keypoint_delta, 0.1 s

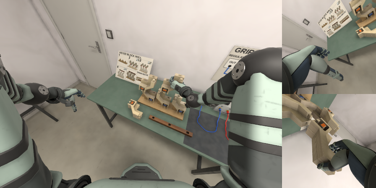R 241 409 476, 41 19 89, -91 1 42, 53, tips 14 6 105, 18 72 106, 4 72 106, -10 72 102. L -325 397 297, 0 100 1, -2 1 -100, 79, tips 13 7 104, 17 -85 105, 3 -85 106, -11 -86 102. Base. Camera 727, 0 74 67, 100 0 0

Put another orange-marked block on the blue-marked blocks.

R501500501486501506512500494t500540489i499481498m500480496r501494500 L501500502499500494499501503t500501501m500500500r500500500 B482504500
